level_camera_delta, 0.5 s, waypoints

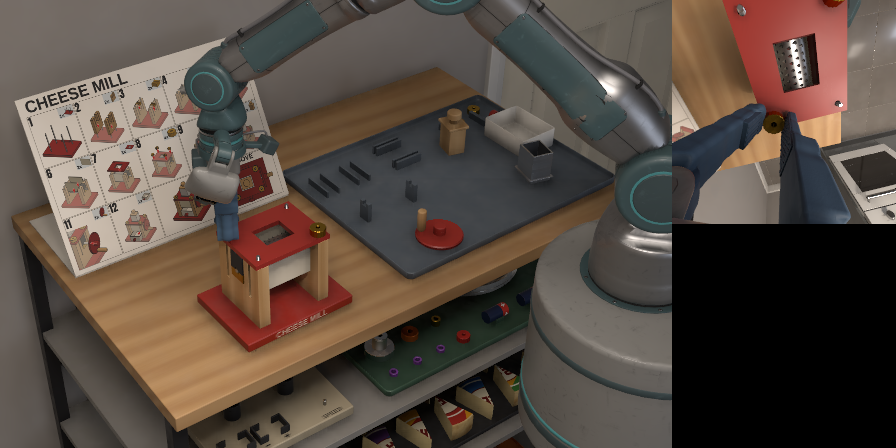R -157 1012 1366, 2 99 -11, 13 -11 -99, 24. Base. Camera 1165, 0 59 81, 100 -1 0

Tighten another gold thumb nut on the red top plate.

R492500501500566500476 B500500500
